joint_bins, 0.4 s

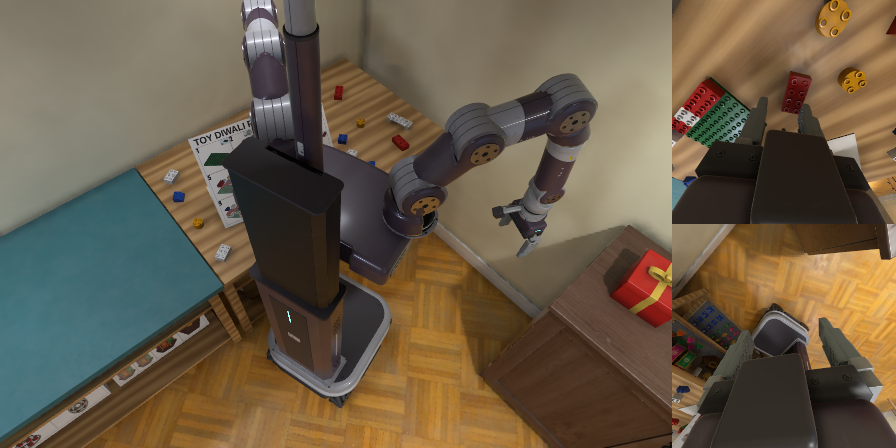R joints 47 35 26 109 1 11 -5, 287 -430 134, 0 0 -100, -67 -74 0, 94. L joints 43 57 25 77 -2 22 -17, 375 480 55, -1 1 -100, 41 -91 -1, 45. Torso joints 777. Base. Camera -508 -345 1148, 47 29 -83, 54 -84 0

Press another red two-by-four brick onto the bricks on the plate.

128 128 128 128 128 128 128 255 122 136 126 120 128 132 128 123 128 128 128 128
